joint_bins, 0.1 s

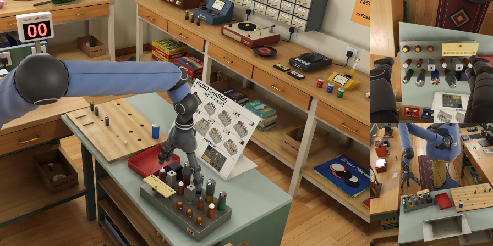R joints 40 141 -68 100 -69 33 18, 100 -939 223, -1 0 -100, 71 71 -1, 152, tips 0 -92 177, 15 90 178, -15 90 178. Torso joints 606. Base. Camera -1025 -982 1127, 85 3 -53, 8 -99 6

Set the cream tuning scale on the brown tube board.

131 127 130 138 130 122 135 255 128 128 128 128 128 128 128 128 128 128 128 128 128
